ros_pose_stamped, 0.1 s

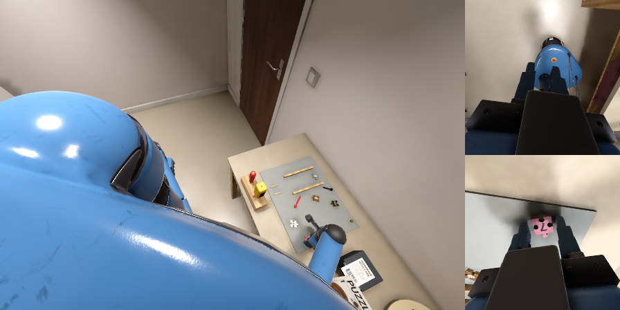R 347 -254 31, -1 0 -100, -93 36 1, 44. L 220 472 204, 0 0 -100, 64 -77 0, 26. Base. Camera 91 37 947, 44 27 -85, 52 -86 0
right_pose: {position: {x: 0.3468, y: -0.2542, z: 0.0311}, orientation: {x: 0.568, y: -0.823, z: -0.003, w: 0.002}}
right_gripper: {position: 0.0435}
left_pose: {position: {x: 0.2203, y: 0.4716, z: 0.2041}, orientation: {x: 0.940, y: 0.341, z: 0.000, w: 0.000}}
left_gripper: {position: 0.0259}
base: {forward: 0.0000, left: 0.0000, turn_left: 0.000}

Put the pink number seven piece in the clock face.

right_pose: {position: {x: 0.3455, y: -0.2550, z: 0.0249}, orientation: {x: 0.568, y: -0.823, z: -0.002, w: -0.001}}
left_pose: {position: {x: 0.2194, y: 0.4710, z: 0.2046}, orientation: {x: 0.940, y: 0.341, z: 0.000, w: 0.000}}
